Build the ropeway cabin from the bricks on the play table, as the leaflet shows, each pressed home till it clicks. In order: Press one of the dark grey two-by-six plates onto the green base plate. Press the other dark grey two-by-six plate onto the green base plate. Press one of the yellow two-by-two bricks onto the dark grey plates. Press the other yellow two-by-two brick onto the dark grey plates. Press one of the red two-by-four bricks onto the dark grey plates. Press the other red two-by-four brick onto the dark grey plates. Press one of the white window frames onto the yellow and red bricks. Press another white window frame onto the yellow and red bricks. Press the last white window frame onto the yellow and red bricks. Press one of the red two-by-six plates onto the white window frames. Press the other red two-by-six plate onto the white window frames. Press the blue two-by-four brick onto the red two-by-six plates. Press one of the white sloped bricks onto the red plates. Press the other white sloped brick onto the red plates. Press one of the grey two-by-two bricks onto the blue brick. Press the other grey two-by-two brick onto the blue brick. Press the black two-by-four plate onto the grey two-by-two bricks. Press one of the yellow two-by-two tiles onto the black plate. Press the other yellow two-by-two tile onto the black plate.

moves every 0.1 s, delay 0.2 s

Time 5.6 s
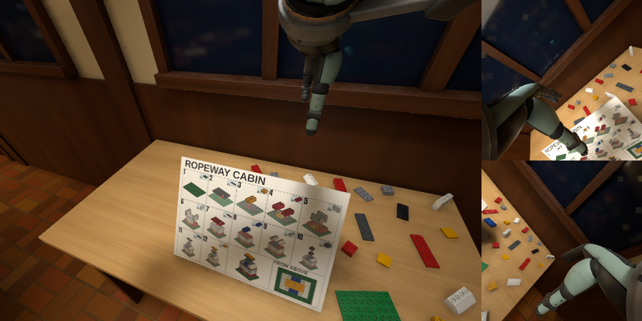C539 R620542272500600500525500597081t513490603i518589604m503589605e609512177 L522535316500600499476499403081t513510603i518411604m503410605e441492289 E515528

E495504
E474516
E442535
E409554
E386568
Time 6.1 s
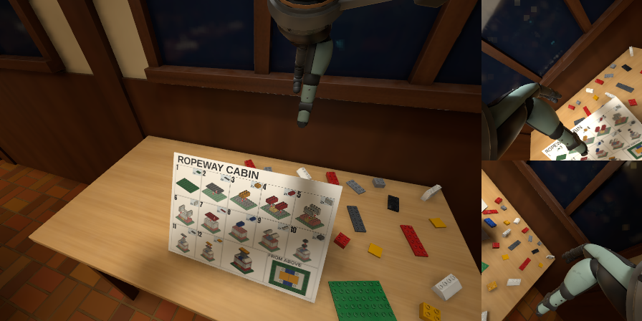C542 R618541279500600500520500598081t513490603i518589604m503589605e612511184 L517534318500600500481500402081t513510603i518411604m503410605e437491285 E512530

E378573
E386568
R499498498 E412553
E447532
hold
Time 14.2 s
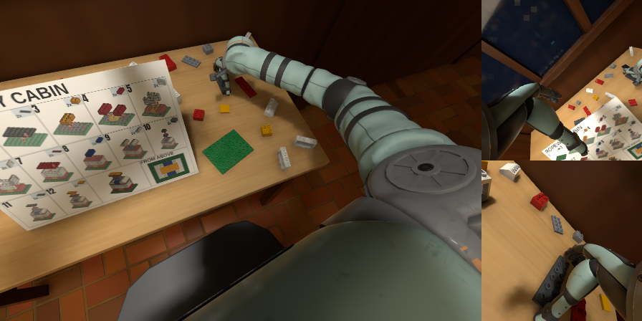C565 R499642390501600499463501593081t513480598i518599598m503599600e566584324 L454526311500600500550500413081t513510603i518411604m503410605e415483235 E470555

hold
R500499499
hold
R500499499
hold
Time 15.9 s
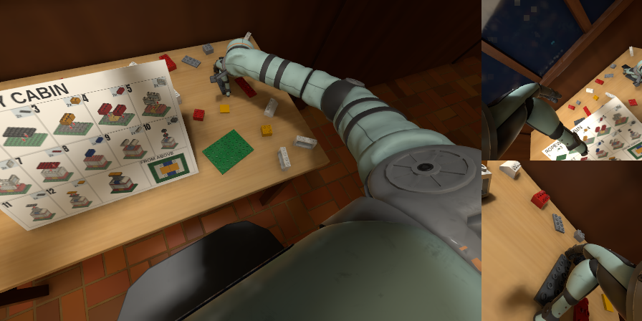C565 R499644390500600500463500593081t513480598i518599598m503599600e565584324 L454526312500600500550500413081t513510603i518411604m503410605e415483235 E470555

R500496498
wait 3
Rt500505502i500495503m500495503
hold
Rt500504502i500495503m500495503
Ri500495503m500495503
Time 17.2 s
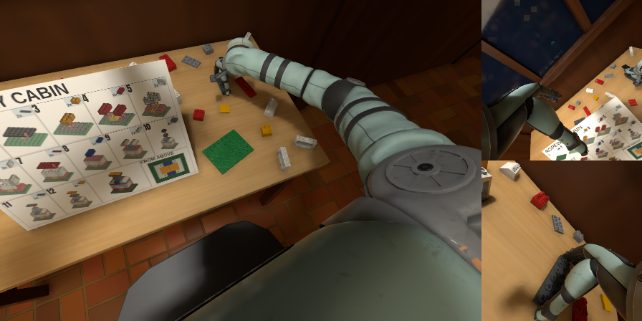C565 R499643390500600500463500593081t513484600i518591604m503595604e565584324 L454526312500600500550500413081t513510603i518411604m503410605e415483235 E470555

Ri500502499m500494501
Rt500500499m500496501
Rm500497501
Ri500501500
Rt500499500
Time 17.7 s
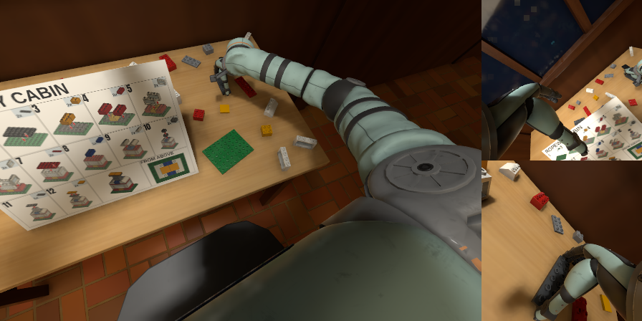C565 R499643390500600501463500593081t513484600i518591603m503590604e566584324 L454526312500600500550500413081t513510603i518411604m503410605e415483235 E470555

Rt500502501i500499500m500501500
R501500498500500500500t500502501
R501500497501500501500t500501500i500502499m500503499
R501499497t500498499i500505497m500505497
Rt500497499i500505497m500505497
Rm500504498
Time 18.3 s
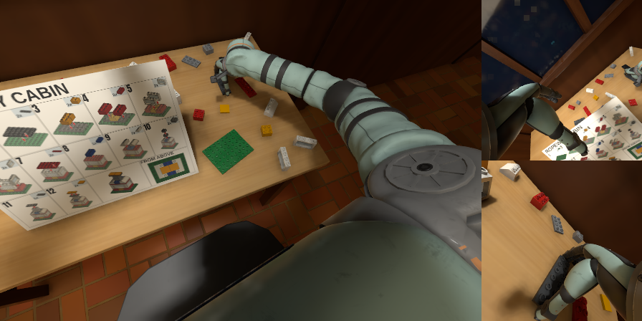C565 R499643390499600502463498593081t513485601i518591603m503592604e566584323 L454526312500600500550500413081t513510603i518411604m503410605e415483235 E470555

hold
hold
Rt500504502i500498502m500498502
Rt500506503i500496503m500495503
Rt500507503i500495503
Ri500492504m500494503
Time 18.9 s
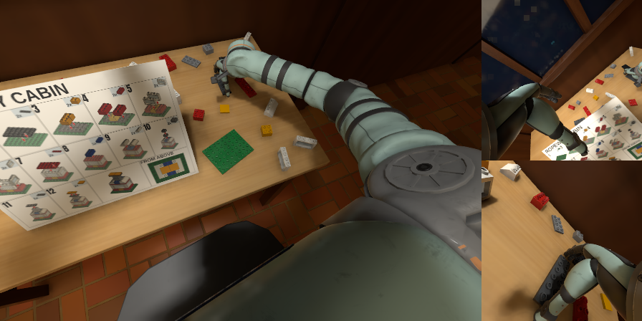C565 R499643390499600501463498593081t513482600i518596600m503597601e567585323 L454526311500600500550500413081t513510603i518411604m503410605e415483235 E470555

Ri500493503m500494502
Rt500499500i500498501m500499500
Rt500506502i500496502m500498500
Rt500514503i500492502m500497500
Rt500519504i500490503m500495501
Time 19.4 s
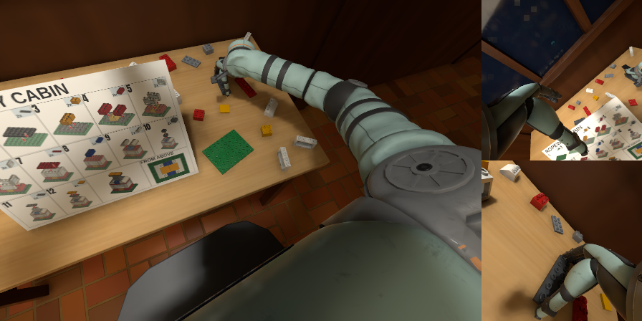C565 R499643390499600502463498593081t513485602i518591603m503592604e567584323 L454526312500600500550500413081t513510603i518411604m503410605e415483235 E470555

Rt500517503
Rt500518503i499488503m500493501
Rt500517503
R500500499t500516503i499487504
Rt500514502i500489503
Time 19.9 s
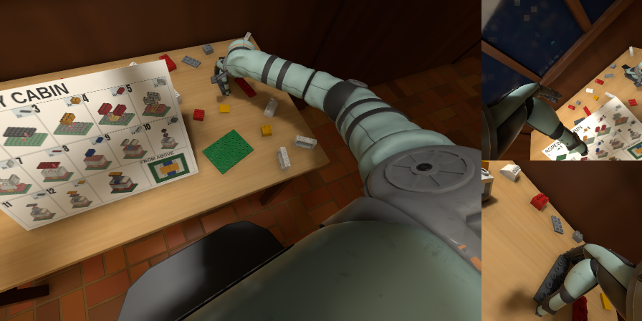C565 R499643390499600502463498593081t513489603i518591603m503592604e567584323 L454526312500600500550500413081t513510603i518411604m503410605e415483235 E470555

Rt500507502i500493502m500496501
Rt500504501i500495502m500497501
hold
R500498499
hold
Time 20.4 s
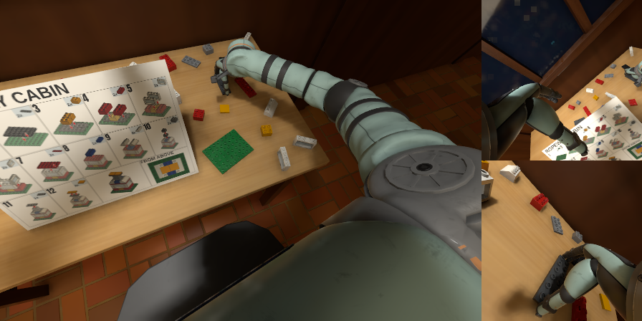C565 R499642390499600502463498593081t513488603i518591604m503592604e567584324 L453526312500600500550500413081t513510603i518411604m503410605e415484235 E470555

R500499499i500496502
hold
R500498499t500506501
Rt500509503i500493502m500493501
Rt500510503i500493502m500493501
Rt500510503i500492502m500493501
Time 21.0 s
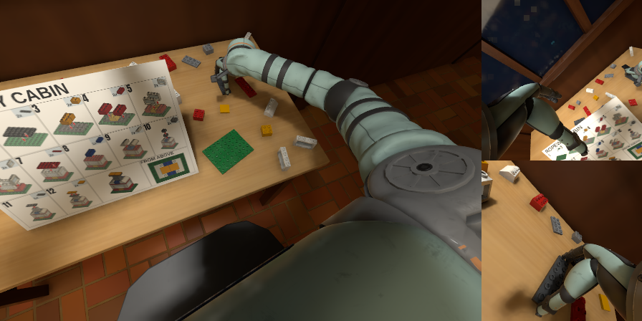C565 R499642390499600502463498593081t513489603i518589604m503590605e567584323 L454526312500600500550500413081t513510603i518411604m503410605e415483235 E470555

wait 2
Rt500508502i500497501m500498500
Rt500503501i500499500m500499500
Rt500499500i500501500m500501500
Ri500501499m500502500
Rt500498499i500502499m500502500
Rt500497498i500503499m500503500
Rt500495497i500507497m500505498
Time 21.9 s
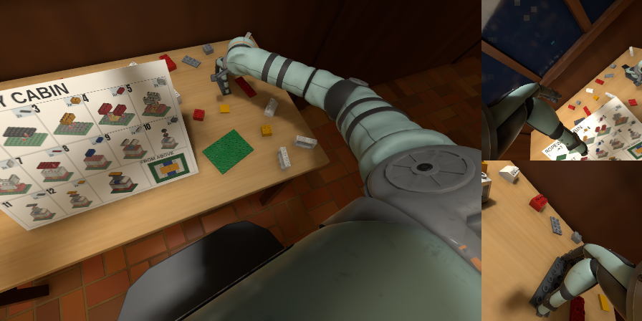C565 R499641390499600501463498593081t512489603i517585606m503586605e567584324 L454526312500600500550500413081t513510603i518411604m503410605e415483235 E470555

Rt500492496i500511495m500508497
Rt501492496i500511494
Rt501496498i500509495m500504498
Rt500501500i500505497
R499499498502500497500t501502501
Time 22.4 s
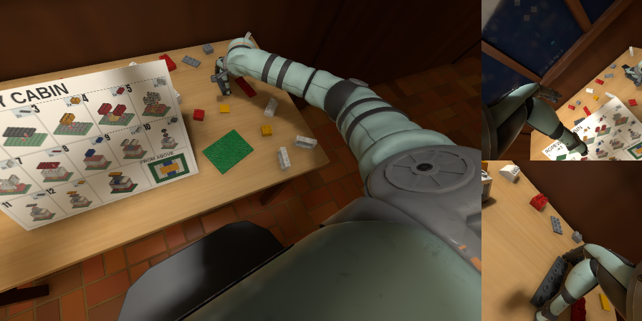C565 R499642390499600501463499593081t512482599i517591603m503594603e567584323 L454526312500600500550500413081t513510603i518411604m503410605e415483235 E470555

R499501498503500493500t501502501
R499501499502500493500i501503498
R500500499t499501500
hold
Ri500503498
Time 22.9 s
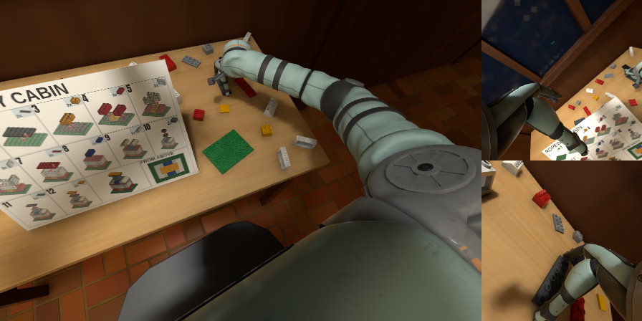C565 R499643390506600504463499593081t514483600i517593602m503596602e565584324 L454526311500600500550500413081t513510603i518411604m503410605e415483235 E470555

hold
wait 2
R500498497
hold
R500499498
hold
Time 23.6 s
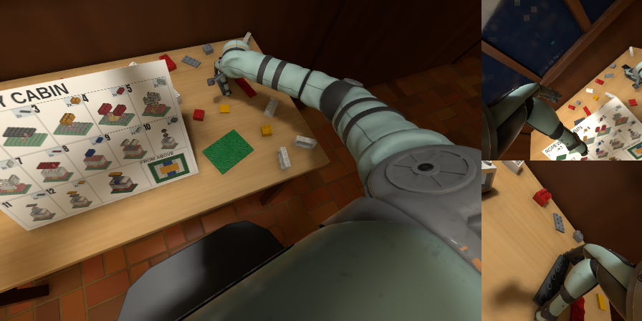C565 R499643389507600504463499593081t513484600i518593602m503596602e565585323 L454526311500600500550500413081t513510603i518411604m503410605e415483235 E470555

R500499499
R500499499
Ri500504497
R500499499i500505497
Ri501505496
R500499499i501505496
R501500499i501503497
Ri500501498
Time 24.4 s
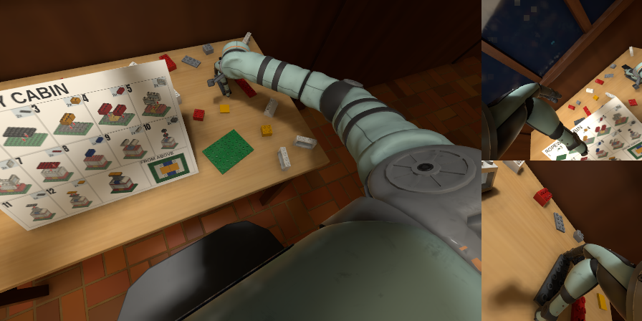C565 R499643389507600504463499593081t513484600i518595602m503595602e565585323 L454526312500600500550500413081t513510603i518411604m503410605e415483235 E470555

R500498499
hold
Ri500503497
Ri500504497
Ri500504496
hold
Rt500500501i500497501m500498501
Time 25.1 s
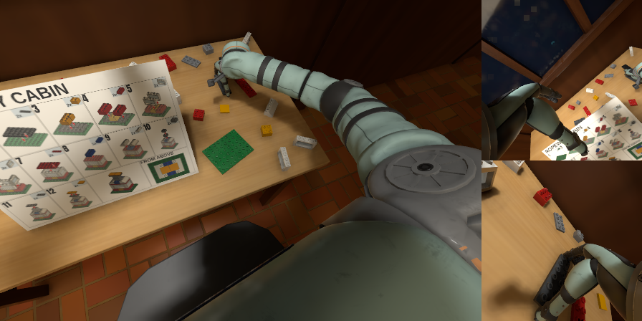C565 R499643389507600504463499593081t513484600i518594602m504596602e565585323 L454526312500600500550500413081t513510603i518411604m503410605e415483235 E470555

Rt500504503i500495503m500495503
R500498498i500497503
Rt500506503i500494503m500494503
Rt500507503i500493503m500493502
Rt501502501i500497501m500493501
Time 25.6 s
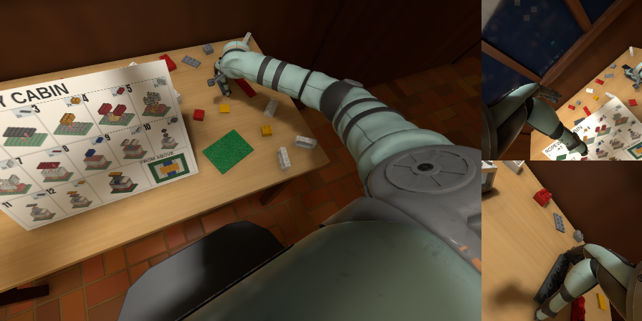C565 R499643389507600504463499593081t512485602i518593602m503595603e565585323 L454526312500600500550500413081t513510603i518411604m503410605e415483235 E470555

Rm500493501
Rt500506502i500496501m500498500
Rt500512504i500495502m500498501
hold
hold
R500499498t500510503
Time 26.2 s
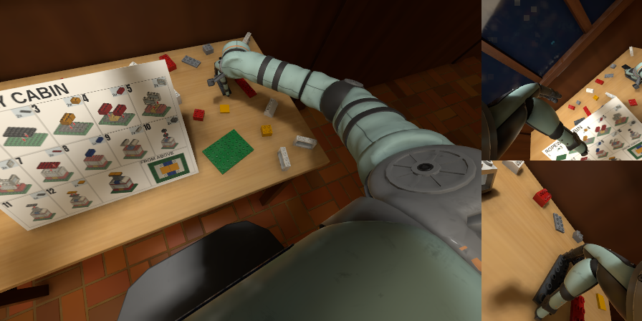C565 R499643389507600504463498593081t512486602i518590604m503592604e565585324 L454526312500600500550500413081t513510603i518411604m503410605e415483235 E470555

R500498498m500497501
R500497499
R500495499t500511503i500493502m500496500
R500492498
R499490498t500509502i500495501
R499489499t501507502i500496502m500497501
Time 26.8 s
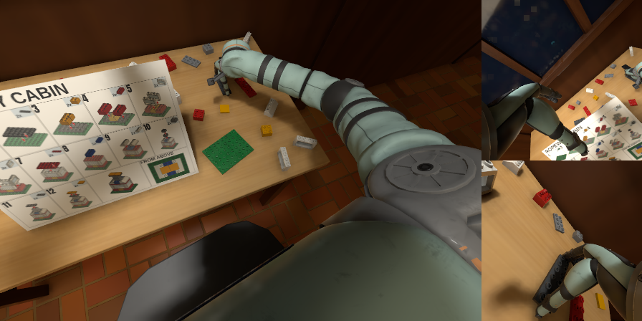C565 R499642389507600504463499593081t512488603i518590604m503592605e565584323 L454526312500600500550500413081t513510603i518411604m503410605e415483235 E470555

R500488499t500507501i500494502m500494501
R500491498t500507501i500494502m500494501
R500498499t500497499i500499500m500498500
Rt500498499i500500499m500496500
Rm500496500
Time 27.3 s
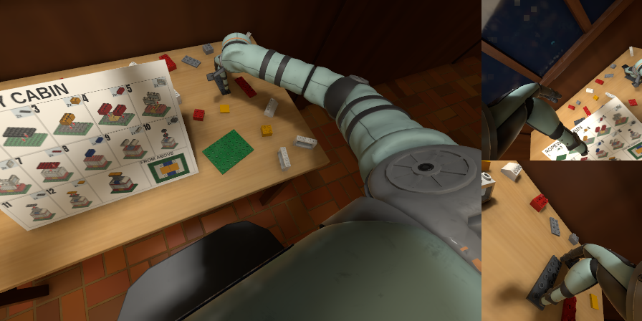C565 R499638389507600504463499593069t513502606i517581607m503584606e566583324 L454526311500600500550500413081t513510603i518411604m503410605e415483235 E470555

Rt500501499i500499499
Rt500502499i500497499m500495499
Rt500502500i500496500m500496500
Rt500504500i500495500m500495500
Rt500505500i500495500m500495500
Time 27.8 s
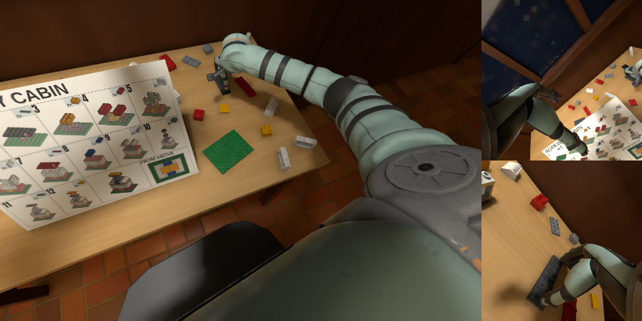C565 R499638389507600504463499593066t513501605i518579605m503579605e566583324 L454526311500600500550500413081t513510603i518411604m503410605e415483235 E470555

Rt500504500i500496500m500495500
Rt500504500i500495500m500495500
Rt500504500i500495500m500495500
Ri500495500m500495500
Rt500504500i500495500m500495500
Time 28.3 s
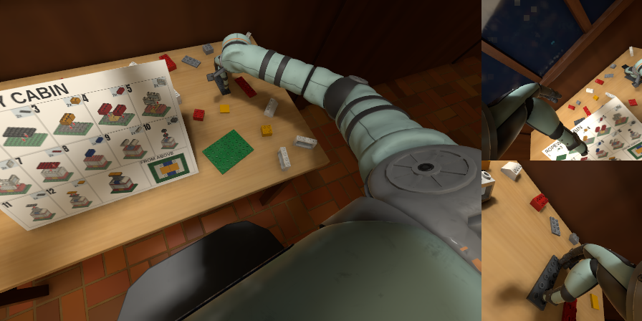C565 R499638389507600504463499593054t513506605i517573605m504571605e566583324 L454526311500600500550500413081t513510603i518411604m503410605e415483235 E470555

Rt500504500i500495500m500495500
Rt500504500i500495500m500495500
Rt500504500i500495500m500495500
Rt500504500i500495500m500495500
Rt500504500i500495500m500495500
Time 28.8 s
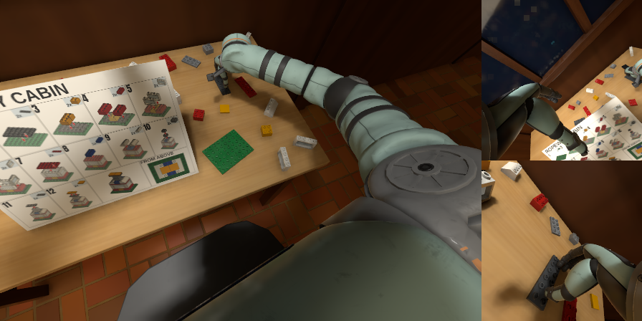C565 R499638389507600504463499593041t513511605i517565605m504564605e566583324 L454526311500600500550500413081t513510603i518411604m503410605e415483235 E470555

Rt500504500i500495500m500495500
Rt500505500i500495500m500495500
Rt500505500i500495500m500495500
Rt500505500i500495500m500495500
Rt500505500i500495500m500495500
